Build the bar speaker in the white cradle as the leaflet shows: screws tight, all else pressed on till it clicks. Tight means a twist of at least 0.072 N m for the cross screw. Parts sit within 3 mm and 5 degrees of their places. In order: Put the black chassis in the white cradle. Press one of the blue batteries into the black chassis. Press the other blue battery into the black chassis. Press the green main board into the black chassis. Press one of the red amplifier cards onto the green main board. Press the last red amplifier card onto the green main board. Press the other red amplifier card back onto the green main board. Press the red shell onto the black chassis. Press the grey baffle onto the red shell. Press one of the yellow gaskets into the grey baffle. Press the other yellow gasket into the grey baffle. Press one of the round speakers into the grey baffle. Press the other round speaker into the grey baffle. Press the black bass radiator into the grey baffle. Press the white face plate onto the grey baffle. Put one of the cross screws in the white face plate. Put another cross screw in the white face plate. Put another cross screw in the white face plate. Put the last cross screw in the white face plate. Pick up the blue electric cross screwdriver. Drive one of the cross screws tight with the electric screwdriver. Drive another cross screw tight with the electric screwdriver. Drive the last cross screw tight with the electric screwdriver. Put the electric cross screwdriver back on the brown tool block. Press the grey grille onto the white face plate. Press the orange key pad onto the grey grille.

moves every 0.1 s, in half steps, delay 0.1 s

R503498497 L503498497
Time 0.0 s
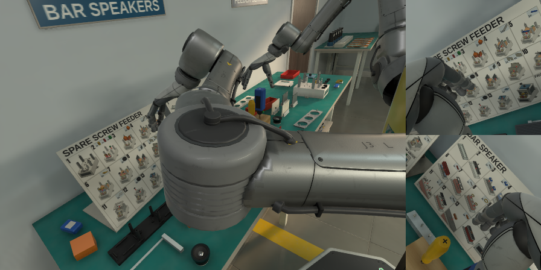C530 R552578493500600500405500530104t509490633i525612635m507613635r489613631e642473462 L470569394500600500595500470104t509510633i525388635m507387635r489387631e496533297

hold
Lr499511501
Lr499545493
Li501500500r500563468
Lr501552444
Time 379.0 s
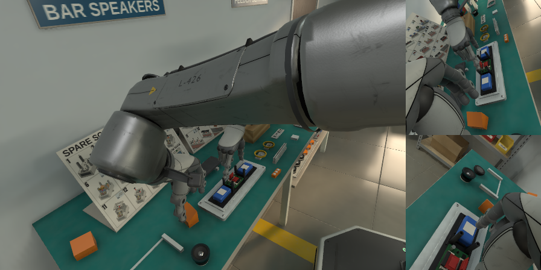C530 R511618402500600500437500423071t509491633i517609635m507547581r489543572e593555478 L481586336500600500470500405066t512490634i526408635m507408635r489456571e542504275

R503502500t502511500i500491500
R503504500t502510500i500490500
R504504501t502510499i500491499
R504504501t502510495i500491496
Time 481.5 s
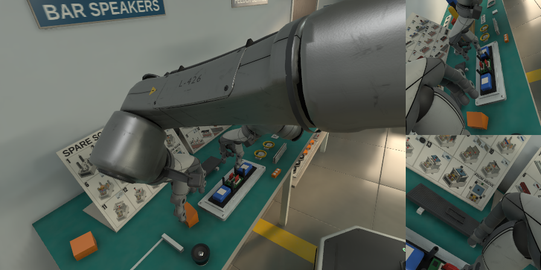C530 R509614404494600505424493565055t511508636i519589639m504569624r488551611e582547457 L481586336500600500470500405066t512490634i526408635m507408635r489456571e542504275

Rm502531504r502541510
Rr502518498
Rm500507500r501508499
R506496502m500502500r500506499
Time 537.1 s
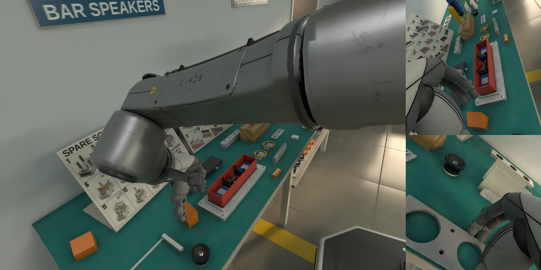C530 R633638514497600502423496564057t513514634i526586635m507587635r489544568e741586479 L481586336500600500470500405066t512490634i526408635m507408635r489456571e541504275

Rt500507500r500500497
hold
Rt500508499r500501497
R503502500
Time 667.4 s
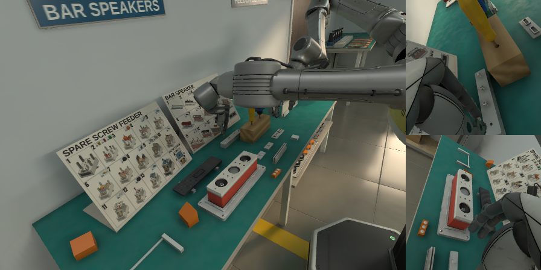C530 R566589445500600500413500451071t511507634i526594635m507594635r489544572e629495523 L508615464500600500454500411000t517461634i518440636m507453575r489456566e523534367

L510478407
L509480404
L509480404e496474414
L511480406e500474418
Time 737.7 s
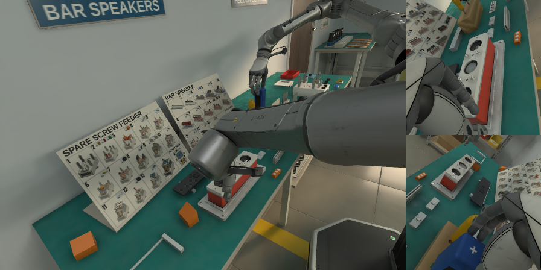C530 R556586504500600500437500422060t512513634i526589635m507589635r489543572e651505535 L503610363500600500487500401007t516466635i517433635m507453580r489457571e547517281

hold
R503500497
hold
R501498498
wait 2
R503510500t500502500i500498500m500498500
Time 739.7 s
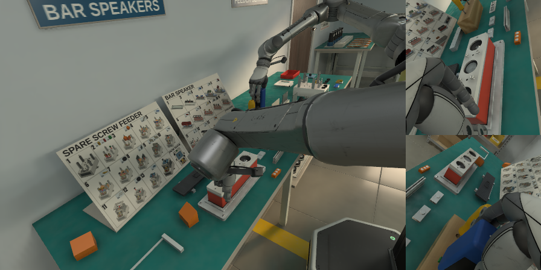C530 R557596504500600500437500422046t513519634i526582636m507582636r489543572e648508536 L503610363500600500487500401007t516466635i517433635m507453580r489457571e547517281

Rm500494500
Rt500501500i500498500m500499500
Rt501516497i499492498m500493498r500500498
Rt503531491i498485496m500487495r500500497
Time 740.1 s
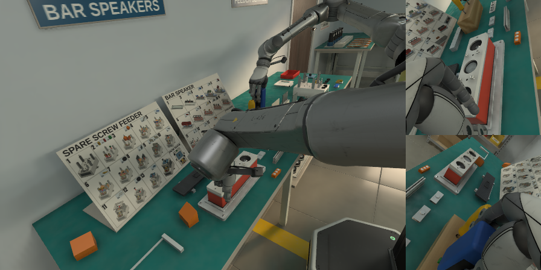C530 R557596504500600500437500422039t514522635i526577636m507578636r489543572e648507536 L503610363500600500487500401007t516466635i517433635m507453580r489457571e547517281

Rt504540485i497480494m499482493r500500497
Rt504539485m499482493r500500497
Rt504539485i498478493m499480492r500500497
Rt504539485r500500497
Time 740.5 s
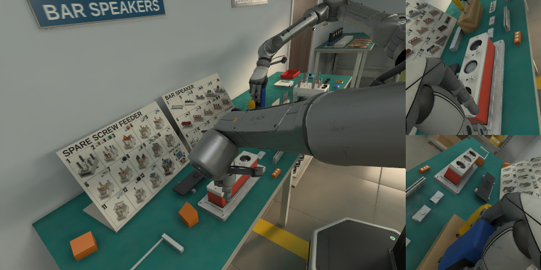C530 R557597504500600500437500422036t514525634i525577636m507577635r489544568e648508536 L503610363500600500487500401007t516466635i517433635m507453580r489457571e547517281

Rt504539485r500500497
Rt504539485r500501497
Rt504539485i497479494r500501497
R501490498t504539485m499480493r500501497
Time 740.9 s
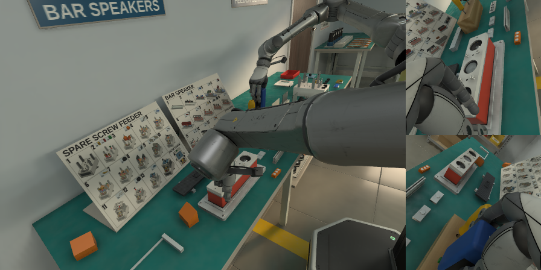C530 R557596504500600500437500422036t514525634i526576636m507577635r489544564e648508536 L503610363500600500487500401007t516466635i517433635m507453580r489457571e547517281

R501478498t504539485r500501498
R503466500t504539485r500501498
R504460498t504539485r500502499
R504454498t504539485
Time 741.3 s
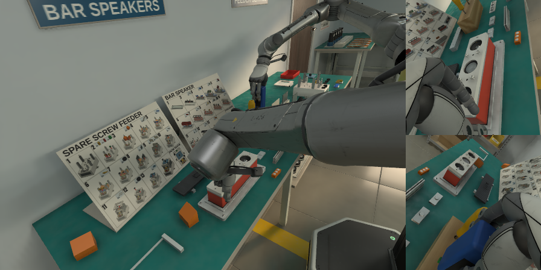C530 R557592504500600500437500422036t514525634i526577636m507577635r489546561e650506535 L503610363500600500487500401007t516466635i517433635m507453580r489457571e547517281

R503454500t504539485
R501456498t504539485
R501458498t504539485e501482493
R501460498t504539485
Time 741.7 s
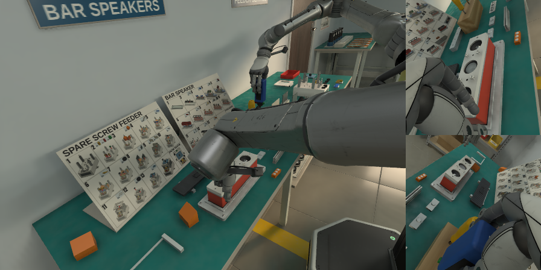C530 R557583504500600500437500422036t514525634i526577636m507577635r489547560e652502535 L503610363500600500487500401007t516466635i517433635m507453580r489457571e547517281

R503462500t504539485
R503472500t504539485
Rt504539485
Rt504539485
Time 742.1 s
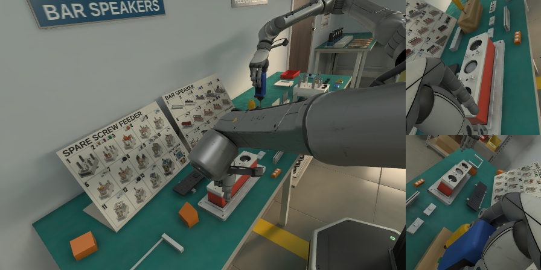C530 R557577504500600500437500422036t514525634i526577636m507577635r489547560e653501534 L503610363500600500487500401007t516466635i517433635m507453580r489457571e547517281

Rt504539485
Rt504539485
R508496494500502500500t504539485
R516494485t504539485
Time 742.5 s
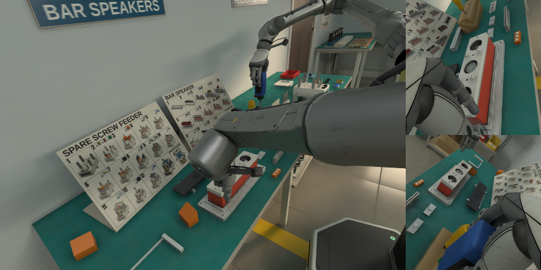C530 R557577503500600500437500422036t514525634i526577636m507577635r489547560e654501534 L503610363500600500487500401007t516466635i517433635m507453580r489457571e547517281

R527494473502502501500t504539485
R534494461500504500500t504539485
R536494449500506500500t504539485e517480493
R527492439500506500500t504539485e505474488
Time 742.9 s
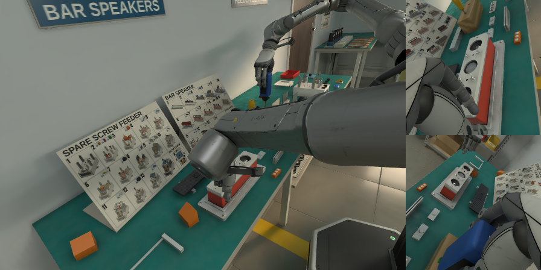C530 R563576496500600500435500424036t514525634i526577636m507577635r489547560e659497533 L503610363500600500487500401007t516466635i517433635m507453580r489457571e547517281

R510490434500504500500t504539485e486474485
R489490434500504500500t504539485e465474482
R474490435500504500500t504539485e450474478
R469490435499504502500t504539485e443472474
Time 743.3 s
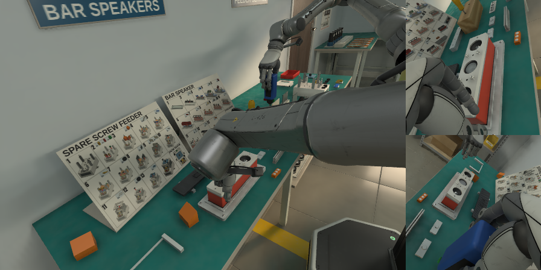C530 R562575481500600501432501427036t514525634i526577636m507577635r489547560e653491529 L503610363500600500487500401007t516466635i517433635m507453580r489457571e547517281

R469492435499504502500t504539485e441470470
R469490435500504500500t504539485
R470490437500504500500t504539485 L503498500
R470490437499504502500t504539485
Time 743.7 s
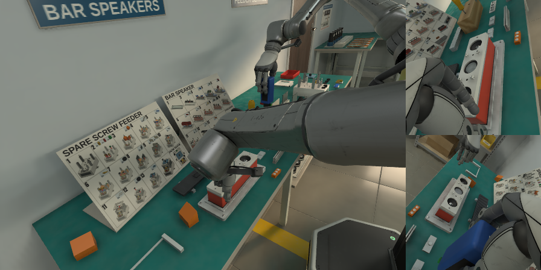C530 R554574467501600501430501429036t514525634i526576636m507577635r489547560e641484522 L503610363500600500487500401007t516466635i517433635m507453580r489457571e547517281

R470490437499504502500t504539485e443464447
R469488435499504502500t504539485e442460439
R469488438500504503500t504539485e446464437
R470490437500504503500t504539485e449466434
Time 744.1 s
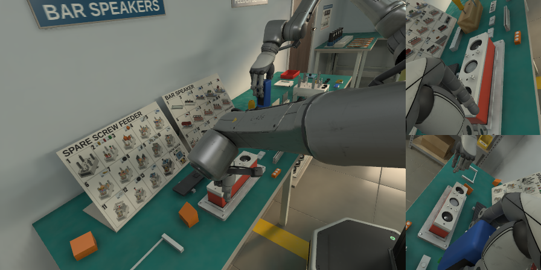C530 R547572453500600500428500431036t514525634i526576636m507577635r489547560e630475509 L503610363500600500487500401007t516466635i517433635m507453580r489457571e547517281

R472492438500504500500t504539485
R470492437500504500500t504539485
R469492438499506502500t504539485
R469492438t504539485
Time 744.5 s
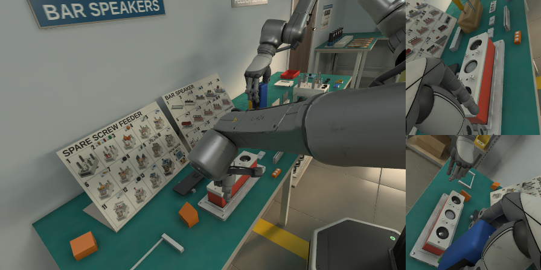C530 R540571440501600500425501433036t514525634i526576636m507577635r489547560e620469493 L503610363500600500487500401007t516466635i517433635m507453580r489457571e547517281

R468494440500504503500t504539485
R468496440500504503500t504539485
R465494440500504503500t504539485
R464496441500504500500t504539485
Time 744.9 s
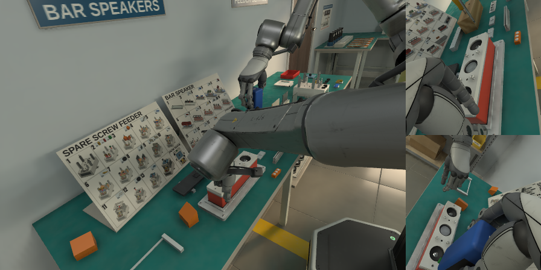C530 R532571426500600500424500436036t514525634i526576636m507577635r489547560e612465476 L503610363500600500487500401007t516466635i517433635m507453580r489457571e547517281

R464496441500504500500t504539485
R464496441499504502500t504539485e465508434
R466494441499504502500t504539485e470508434
R469494444500504503500t504539485e471514451
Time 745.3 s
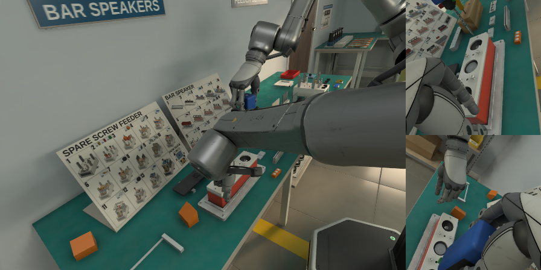C530 R524571413501600500422501438036t514525634i526576636m507577635r489547560e605468464 L503610363500600500487500401007t516466635i517433635m507453580r489457571e547517281

R477502459t504539485e475516462
R490514481499502502500t504539485e481512464
R500514494t504539485e487508475
R503504500t504539485e491506489
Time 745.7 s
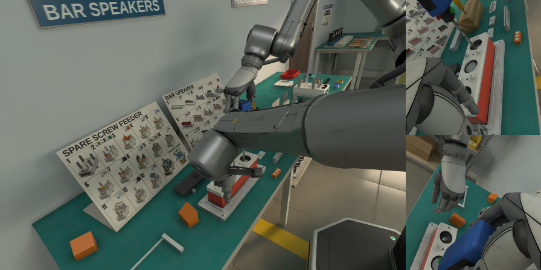C530 R520573407501600500421501439036t514525634i526576636m507577635r489547560e602469456 L503610363500600500487500401007t516466635i517433635m507453580r489457571e547517281

Rt504539485e494506500
Rt505539485
R504498501502500501500t505539485
Rt505539485
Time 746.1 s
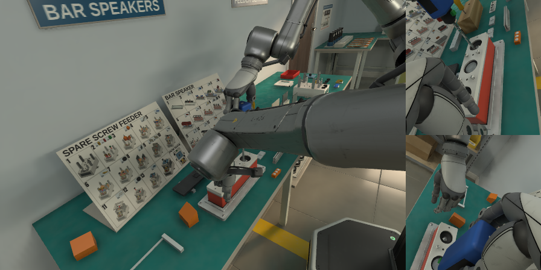C530 R520574407500600500421500439036t514525634i526576636m507577635r489547560e602469455 L503610363500600500487500401007t516466635i517433635m507453580r489457571e547517281

R503496500t505539485
R504498501t505539485
R507502501t505539485
R508506499t505539485
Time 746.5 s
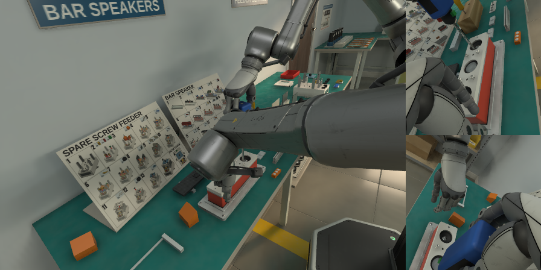C530 R520574407500600500421500439036t514525634i526576636m507577635r489547560e602468453 L503610363500600500487500401007t516466635i517433635m507453580r489457571e547517281

R505506497t505539485
R504504498t505539485m498480492
Rt505539485
Rt505539485m499480492
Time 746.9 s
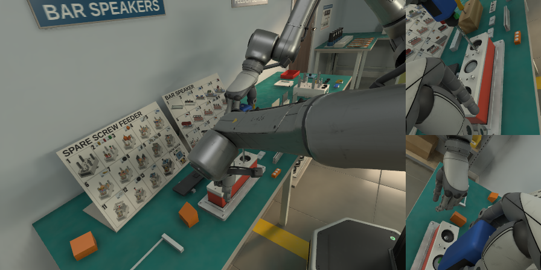C530 R521576407500600500421500439036t514525634i526577636m506577635r489547560e602469451 L503610363500600500487501401007t516466635i517433635m507453580r489457571e547517281

Rt505539485
Rt504539485
Rt504539485
Rt504539485
R504496501t504539485
Rt504539485
Rt504539485
R504498501t504539485
Rt504539485
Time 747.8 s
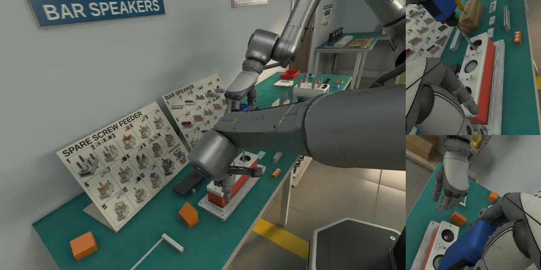C530 R521576407500600500421500439036t514525634i526576636m507577635r489547560e602468451 L503610363500600500487501401007t516466635i517433635m507453580r489457571e547517281

Rt504539485
R504496498t504539485
R505498497t504539485
R505500497t504539485
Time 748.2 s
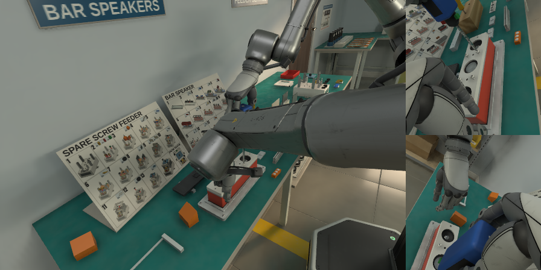C530 R521576406500600500421500439036t514525634i526576636m507577635r489547560e602468451 L503610363500600500487500401007t516466635i517433635m507453580r489457571e547517281

R506500500t504539485
R504500501t504539485
R504502501t504539485
R504502501t504539485
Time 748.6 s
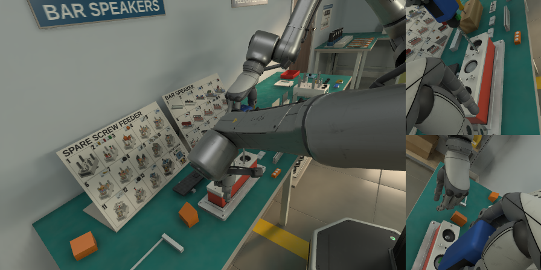C530 R521577406500600500421500439036t514525634i526576636m507577635r489547560e601468449 L503610363500600500487501401007t516466635i517433635m507453580r489457571e547517281

R504502501t504539485
Rt504539485
R504504501t504539485
Rt504539485
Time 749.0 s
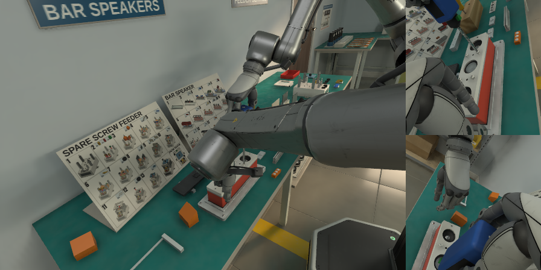C530 R521577406500600500421500439036t514525634i526576636m507577635r489547560e601468449 L503610363500600500487501401007t516466635i517433635m507453580r489457571e547517281

Rt504539485
Rt504539485
Rt504539485
Rt504539485
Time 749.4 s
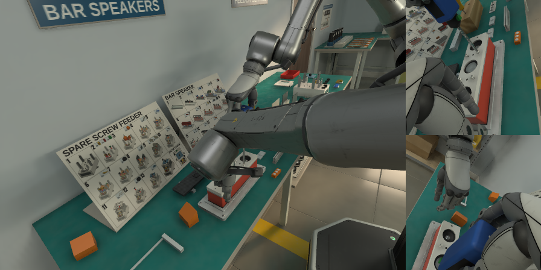C530 R521577406500600500421500439036t514525634i526576636m507577635r489547560e601468449 L503610363500600500487501401007t516466635i517433635m507453580r489457571e547517281

Rt504539485
Rt504539485
Rt504539485
Rt504539485
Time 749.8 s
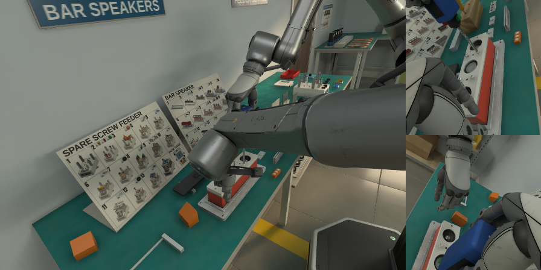C530 R521577406500600500421500439036t514525634i526576636m507577635r489547560e601469449 L503610363500600500487501401007t516466635i517433635m507453580r489457571e547517281

Rt504539485
Rt504539485
Rt504539485
Rt504539485
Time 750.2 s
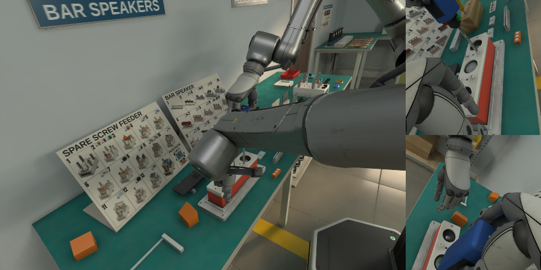C530 R521577406500600500421500439036t514525634i526576636m507577635r489547560e601469449 L503610363500600500487501401007t516466635i517433635m507453580r489457571e547517281

Rt504539485
Rt504539485
Rt504539485
Rt504539485
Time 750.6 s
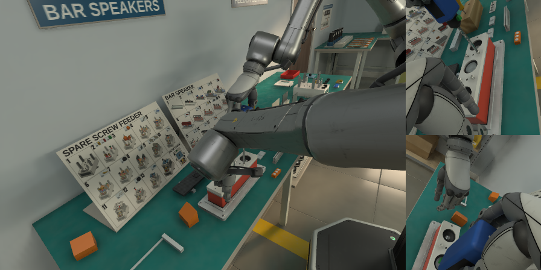C530 R521577406500600500421500439036t514525634i526576636m507577635r489547560e601469449 L503610363500600500487501401007t516466635i517433635m507453580r489457571e547517281

Rt504539485
Rt504539485
Rt504539485
Rt504539485
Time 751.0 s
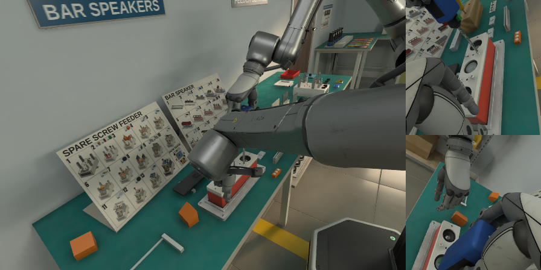C530 R521577406500600500421500439036t514525634i526576636m507577635r489547560e601469449 L503610363500600500487501401007t516466635i517433635m507453580r489457571e547517281

Rt504539485
Rt504539485
Rt504539485
Rt504539485
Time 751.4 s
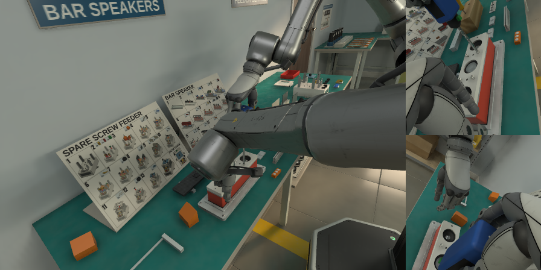C530 R521577406500600500421500439036t514525634i526576636m507577635r489547560e601469449 L503610363500600500487501401007t516466635i517433635m507453580r489457571e547517281

Rt504539485
Rt504539485
Rt504539485
Rt504539485
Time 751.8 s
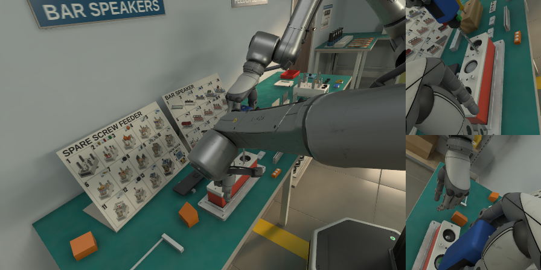C530 R521577406500600500421500439036t514525634i526576636m507577635r489547560e601469449 L503610363500600500487501401007t516466635i517433635m507453580r489457571e547517281

Rt504539485
Rt504539485
Rt504539485
Rt504539485
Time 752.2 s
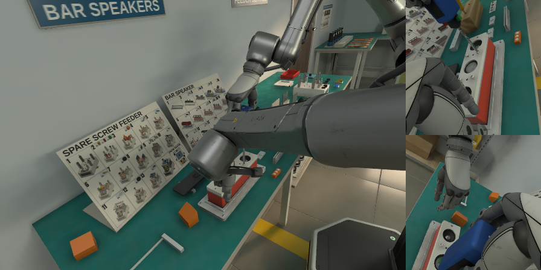C530 R521577406500600500421500439036t514525634i526576636m507577635r489547560e601469449 L503610363500600500487501401007t516466635i517433635m507453580r489457571e547517281

Rt504539485
Rt504539485
Rt504539485
Rt504539485
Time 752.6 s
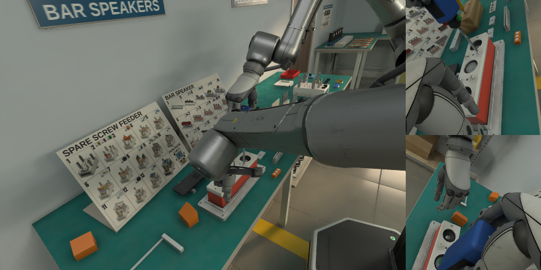C530 R521577406500600500421500439036t514525634i526576636m507577635r489547560e601469449 L503610363500600500487501401007t516466635i517433635m507453580r489457571e547517281

Rt504539485
Rt504539485
Rt504539485
Rt504539485
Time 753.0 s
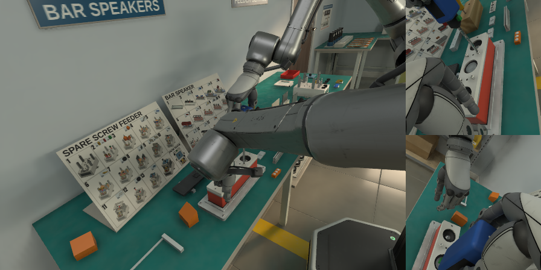C530 R521577406500600500421500439036t514525634i526576636m507577635r489547560e601469449 L503610363500600500487501401007t516466635i517433635m507453580r489457571e547517281

Rt504539485
Rt504539485
Rt503539485
Rt503539485
